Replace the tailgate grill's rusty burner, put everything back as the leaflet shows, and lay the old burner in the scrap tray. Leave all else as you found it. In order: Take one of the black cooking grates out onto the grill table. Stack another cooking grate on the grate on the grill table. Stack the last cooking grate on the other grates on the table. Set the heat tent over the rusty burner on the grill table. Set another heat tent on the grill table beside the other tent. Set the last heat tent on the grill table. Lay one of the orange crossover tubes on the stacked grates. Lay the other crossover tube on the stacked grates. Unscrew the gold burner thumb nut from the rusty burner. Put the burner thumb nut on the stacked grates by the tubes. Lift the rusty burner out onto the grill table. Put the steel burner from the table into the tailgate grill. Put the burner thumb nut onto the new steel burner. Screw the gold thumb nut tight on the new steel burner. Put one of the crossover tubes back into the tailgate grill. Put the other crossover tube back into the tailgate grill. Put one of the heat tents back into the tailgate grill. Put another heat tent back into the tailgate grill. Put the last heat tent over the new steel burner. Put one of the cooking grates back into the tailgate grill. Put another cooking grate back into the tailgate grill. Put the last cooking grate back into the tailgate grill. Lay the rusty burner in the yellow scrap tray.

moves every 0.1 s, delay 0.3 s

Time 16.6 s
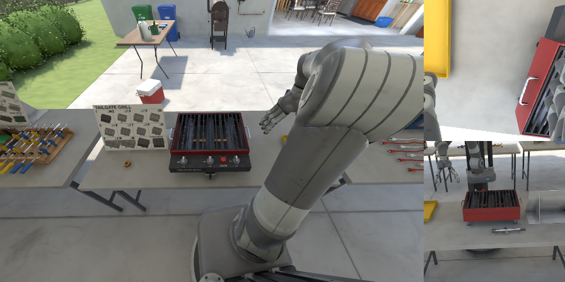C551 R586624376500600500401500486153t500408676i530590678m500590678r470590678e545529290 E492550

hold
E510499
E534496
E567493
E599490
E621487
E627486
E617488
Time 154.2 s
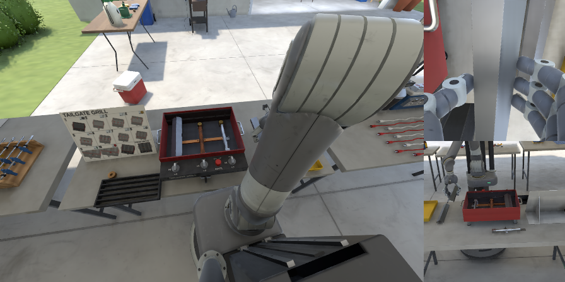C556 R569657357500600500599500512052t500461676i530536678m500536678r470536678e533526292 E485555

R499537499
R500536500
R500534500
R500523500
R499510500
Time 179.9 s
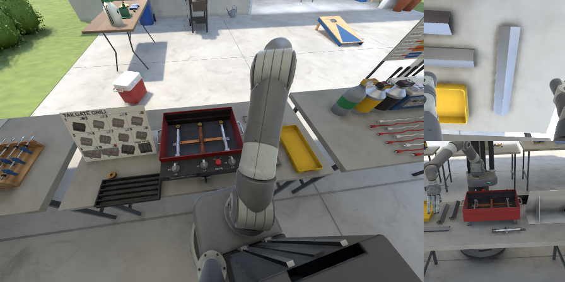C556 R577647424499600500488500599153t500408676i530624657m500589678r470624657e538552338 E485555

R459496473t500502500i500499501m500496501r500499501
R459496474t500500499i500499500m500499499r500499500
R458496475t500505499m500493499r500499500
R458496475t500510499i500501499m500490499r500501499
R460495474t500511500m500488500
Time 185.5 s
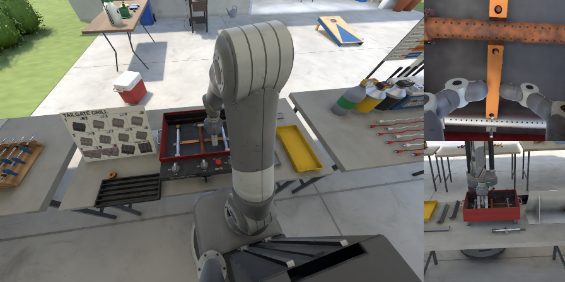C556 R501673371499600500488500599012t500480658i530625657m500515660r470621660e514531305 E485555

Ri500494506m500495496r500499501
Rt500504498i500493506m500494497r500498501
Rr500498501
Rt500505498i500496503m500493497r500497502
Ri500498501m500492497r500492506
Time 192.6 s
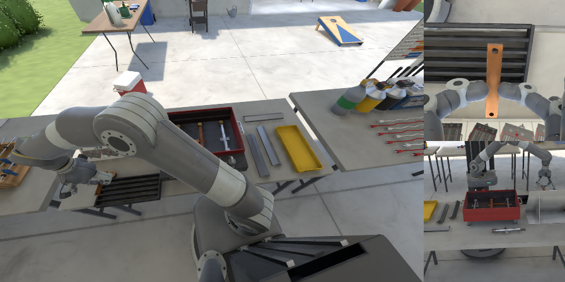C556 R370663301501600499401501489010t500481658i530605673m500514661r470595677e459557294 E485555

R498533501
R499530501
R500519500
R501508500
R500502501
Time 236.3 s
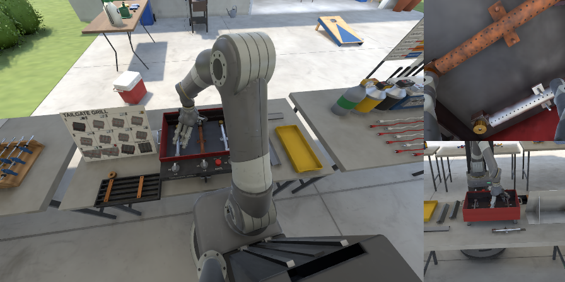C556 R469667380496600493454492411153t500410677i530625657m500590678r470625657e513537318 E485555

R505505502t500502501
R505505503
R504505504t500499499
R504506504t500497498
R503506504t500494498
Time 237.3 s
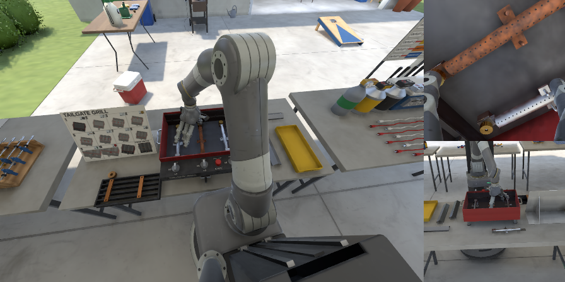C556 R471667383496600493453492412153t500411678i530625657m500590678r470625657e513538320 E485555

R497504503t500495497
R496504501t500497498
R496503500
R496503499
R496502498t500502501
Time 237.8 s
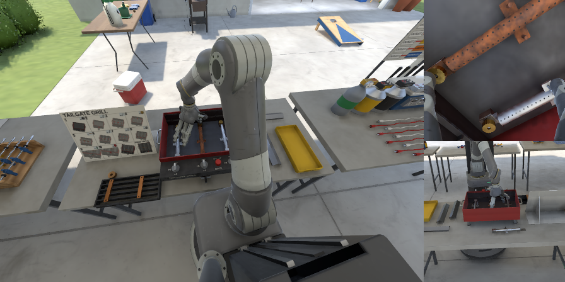C556 R469667384496600492452492412153t500405675i530625657m500590678r470625657e512540321 E485555

R496502497
R497502496t500505503
Rt500506503
R499502498t500508504
Rt500509504
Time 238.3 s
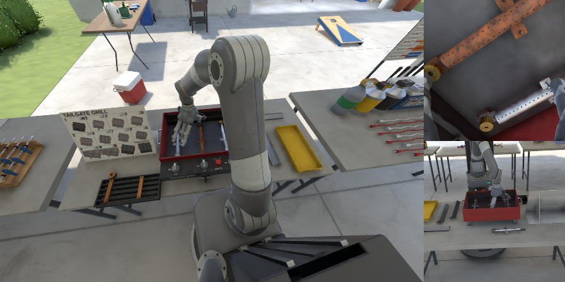C556 R467668384496600492452491413153t500401673i530625657m500590678r470625657e512539321 E485555

Rt500510505
R499501498t500511505
R498493498t500511505
R499487498498500501500t500511503m500495500
R504489503501505502500t500505500m500494500
R507495507504509504500t500505498m500491500
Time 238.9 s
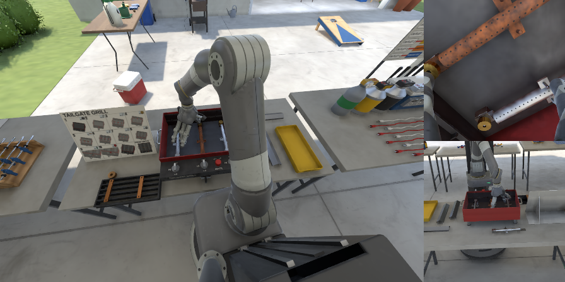C556 R467666383496600492453491412153t500408676i530625657m500590678r470625657e512539320 E485555

R507498508505511504500t500506498m500495500
R506498508506511504500t500505499m500492500
R507498507506511504500t500508499m500495500
R508498507506511504500t500508500m500492500
R507498508506511504500t500508500m500488500
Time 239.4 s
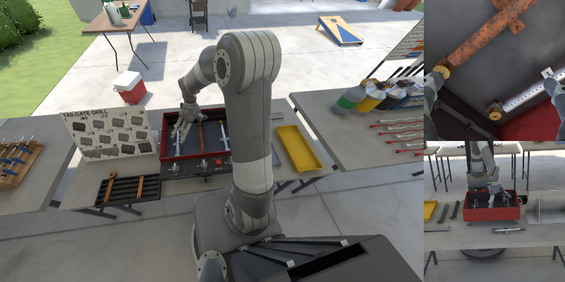C556 R469663386489599500440494420138t500419676i530625657m500580678r470625657e516536315 E485555

R507498507506511504500t500507500m500488500
R507498507506511504500t500506500m500488500
R506499507506511504500t500506500m500488500
R507503507505510504500t500506499m500488500
R509506508505509504500t500507499m500488500
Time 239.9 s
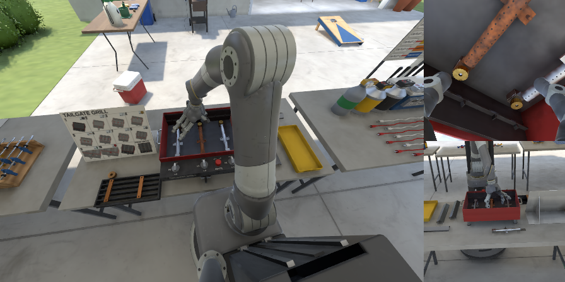C556 R473662391484598514424497435112t500430676i530625657m500564678r470625657e518533310 E485555

R509507509505508504500t500508500m500488500
R508507508505508503500t500509500m500488500
R508507508505508503500t500510500m500488500
R507507508505508503500t500510500m500488500
R508507509505508504500t500509500m500488500
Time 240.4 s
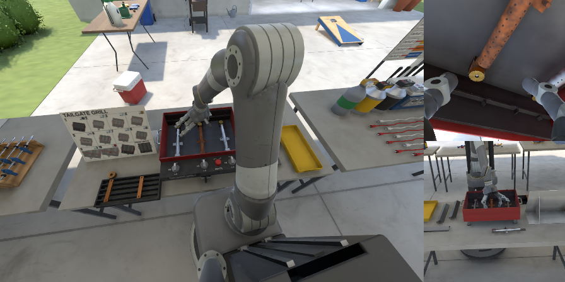C556 R478665395480594526414496449085t500439676i530625657m500546678r470625657e519532309 E485555

R507508508505507503500t500511500m500495500
R504508506503505502500t500512500m500495500
R500507504t500512500m500496500
R499507504t500512500
R499507503t500512500m500497500
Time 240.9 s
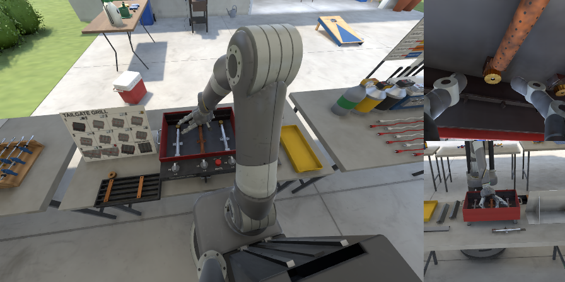C556 R481669400479591536408495461057t500453676i530625657m500533678r470625657e520533312 E485555

R498507503t500504499i500499500m500493498r500499501
R498506503t500514496i500497503m500476492r500495505
R499504502t500502500i500500499m500499500r500501500
Rt500512497i500497502m500488496r500497503
Rt500499502i500501499m500509503r500502498
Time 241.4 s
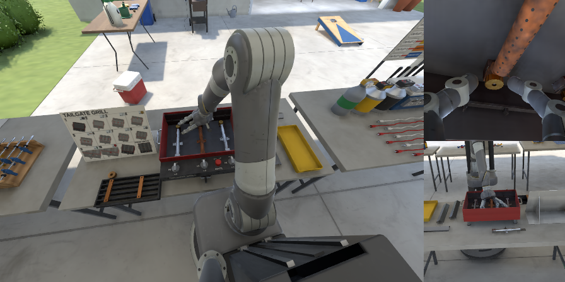C556 R480673402479591536408495461033t500466675i530623658m500523676r470624658e519535315 E485555

R500500500i500503497m500509502
Rt500499502i500506494m500506503
R500499500t500502500i500504497m500495500r500502498
R500498500t500507498i500499500m500486496r500498502
Rt500505500i500504496m500494500r500503497
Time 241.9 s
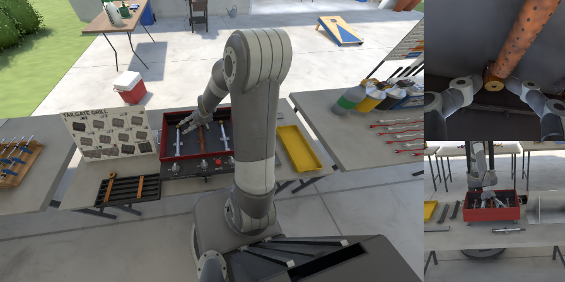C556 R480673402479591537408495461034t500470676i530620661m500528678r470622659e519535316 E485555

Rm500502501r500503497
Rt500500501m500499500
Rt500505498i500497502m500489496r500501499
Rt500510496i500493506m500481493r500497502
Rt500512495i500492506m500480492r500493505
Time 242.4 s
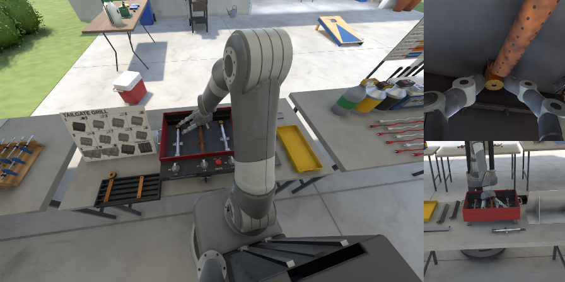C556 R480672402479591537408495461025t500475676i530623658m500523678r470621660e519535316 E485555

Rt500513495i500492506m500480492r500493506
Ri500492506r500495503
Rt500508498i500492505m500486496r500498501
R500500499500499500500t500504499i500492505m500492498r500497502
R500500500500497500500i500492505r500493504
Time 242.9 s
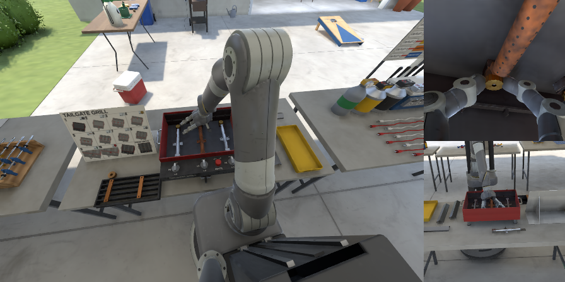C556 R480673402479591537408495461020t500477675i530613665m500520677r470610669e519535316 E485555

R501500500500495500500i500492505
R501499500500493500500i500492504r500496502
R501499500500493500500i500491504r500496502
R501498500500493500500t500506498i500493503m500490497r500496502
R501497500500493500500t500508498m500488496
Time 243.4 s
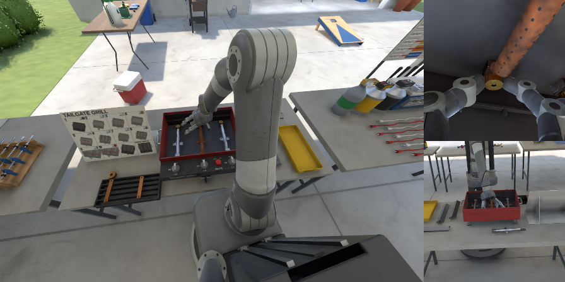C556 R480672402477591535411495454022t500476675i530601673m500520678r470603673e522536317 E485555

Rt500509497m500486495r500496502
Rt500510496m500483493
Rt500511496m500481492
Rt500513495m500479491r500498501
Rt500515494m500476489
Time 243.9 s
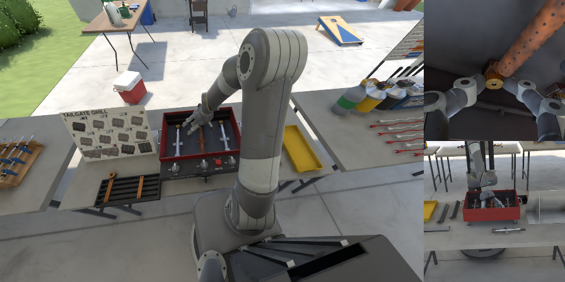C556 R480672402474591533415495447021t500476675i530595676m500520678r470598675e526536318 E485555

R501497499500497500500t500516494m500473488
R501497499500494500500t500518493m500472487
R501497500500493500500e507500501
R501496500500493500500
R501496500501493500500
R502495499501493501500
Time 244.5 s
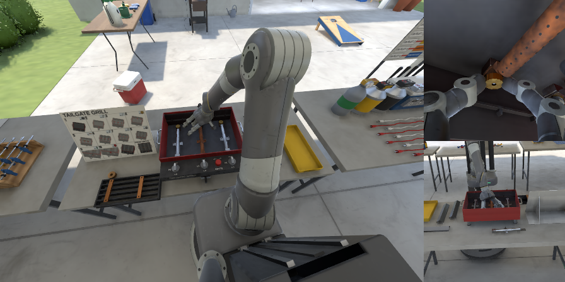C556 R480672402472591531419495441019t500477675i530595676m500520678r470596676e529537319 E485555

R502495499500493500500
R501495500500494500500
R501495500
hold
hold
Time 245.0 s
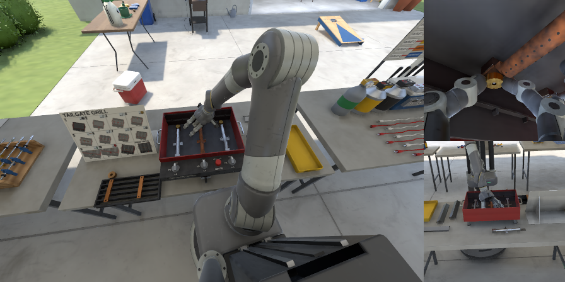C556 R480672402468591527428495431019t500477675i530595676m500520678r470596676e534538321 E485555

Rt500513495m500478491
Rt500504499m500492498
Rt500499500m500501500
Rt500498500m500502500
Rt500496500m500503499
Rt500495500m500503499
R500501499t500495500i500514493m500506499r500514492
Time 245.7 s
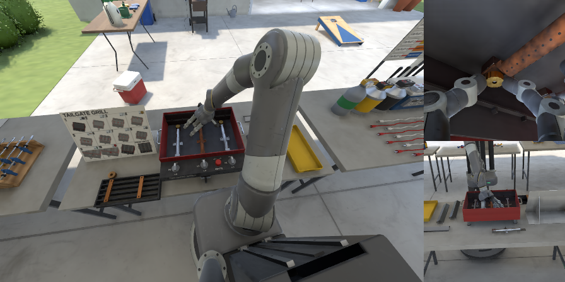C556 R480671402468591527428495431022t500477675i530595676m500522679r470596676e534538320 E485555

Rt500496500i500520489m500505500r500517490
Rt500497500r500516490
Ri500515490r500515489
Rt500498500i500512491m500502500r500513490
Ri500509493
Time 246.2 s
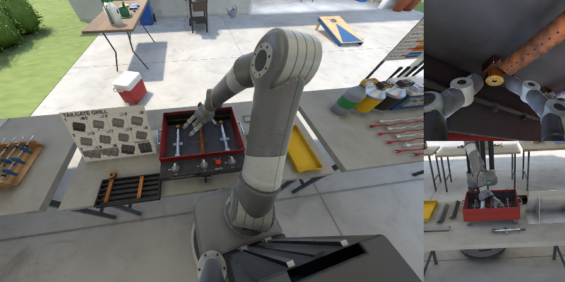C556 R481671402468591527428495431033t500471675i530609669m500527678r470609669e534538320 E485555

R501499499t500495500i500505495m500504500
R503491497r500502498
R504484495499499500500t500495500m500504500
R501485493497497498500t500490500m500510500
R495490492495495496500t500496500m500505500
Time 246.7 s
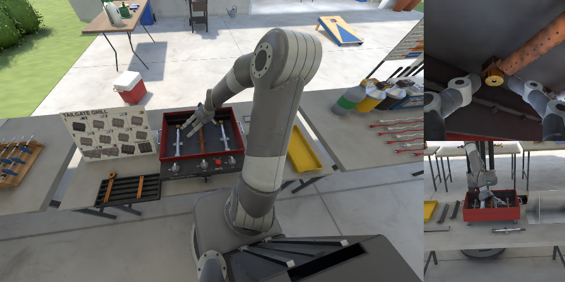C556 R481670402468591527428495431040t500468675i530623658m500530678r470624658e534537319 E485555

R491492491494494496500t500489500i500501500m500511500
R492492492493494496500t500496500m500503500
R492493492493495496500t500488500m500511500
R491493491493495496500t500496500m500503500
R491493492494494495500t500489500m500511500
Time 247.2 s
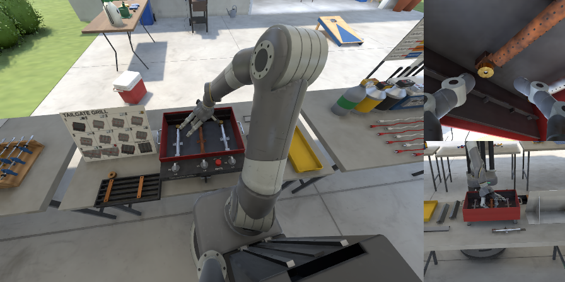C556 R479663397470594518434493426059t500458675i530625656m500540678r470624657e532535316 E485555

R491493493494494495500t500496500m500503500
R491496492493494496500t500489500m500511500
R491499491493494496500t500496500m500503500
R491500492493494496500t500489500m500511500
R491499492494495496500t500496500m500503500
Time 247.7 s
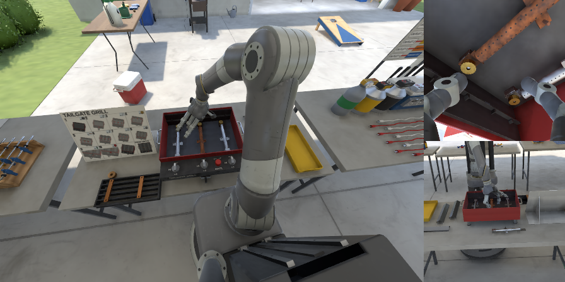C556 R475660392477597503441489420078t500449676i530625657m500550678r470624657e527536318 E485555

R491499491494495496500t500489500m500510500
R491499491493494496500t500496500m500503500
R491500492493494496500t500489500m500511500
R492502493494495496500t500485500m500516500
R495504495496497497500t500476500m500523500
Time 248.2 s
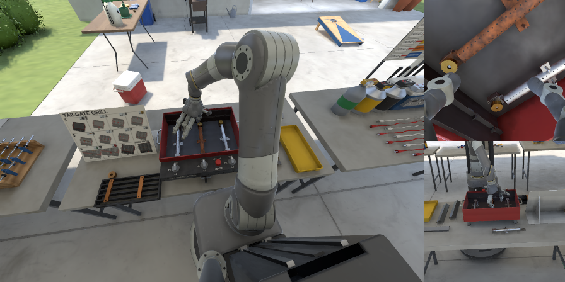C556 R470659387485598489449483415099t500438676i530625657m500560678r470624657e523539323 E485555

R498507498499499499500t500479501m500522499
R500509500
R500508500
R500505500t500495499m500502500
R500502500
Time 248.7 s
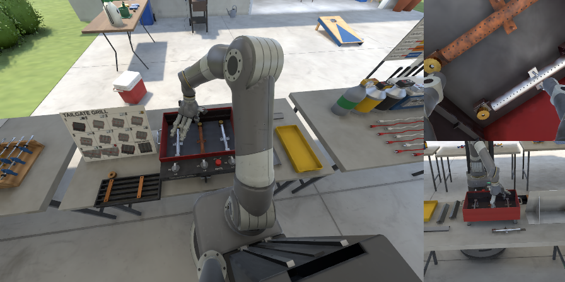C556 R467662384491598482454479414150t500413677i530625657m500587678r470624657e521542327 E485555

hold
hold
R500502500
R501504499
R501505498
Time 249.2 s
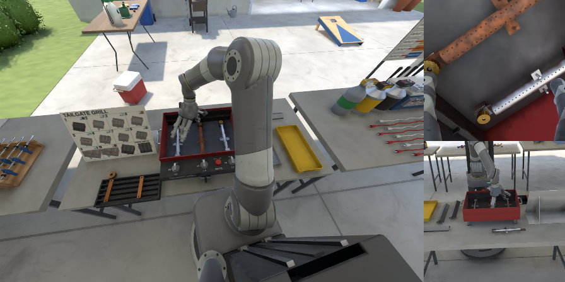C556 R467664384491598482454479414153t500407676i530625657m500591678r470624657e521543327 E485555

R500505498t500501500
R500506498
R501507498t500502501
R501509498
R501510498t500504502
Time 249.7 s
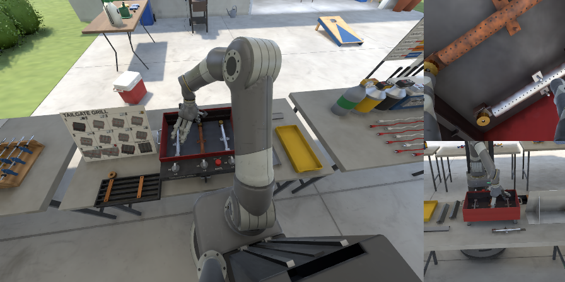C556 R467665384491598483454481413153t500405675i530625657m500591678r470624657e520542327 E485555

hold
Rt500505502
Rt500506503
hold
Rt500506503
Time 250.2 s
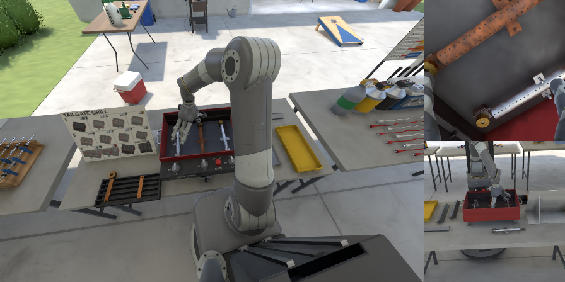C556 R467666384492599486454484413153t500405675i530625657m500591678r470624657e519542326 E485555

R500508498t500507503
R499508497
R499507495t500507503
R500507494t500508503
R500507494t500509504
R500507494t500511504
Rt500512505
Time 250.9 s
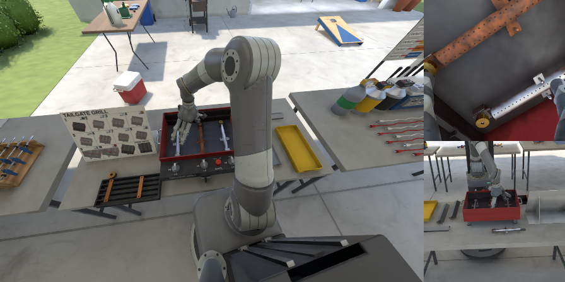C556 R466666383492599486454484413153t500404674i530625657m500591678r470624657e519541326 E485555

Rt500513506
Rt500514506
Rt500515507
R501507495t500516507
R501507494t500517507
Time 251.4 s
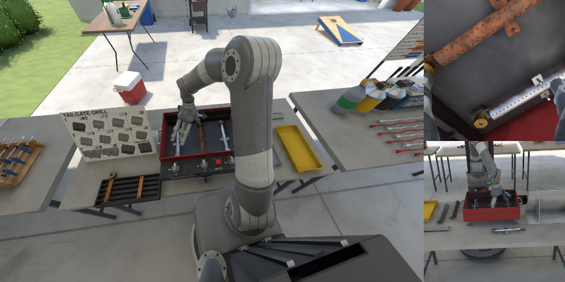C556 R466666383492599486454484412153t500403674i530625657m500591678r470624657e519541325 E485555

R501507494
Rt500516506
R501507495t500516506
Rt500517506
hold
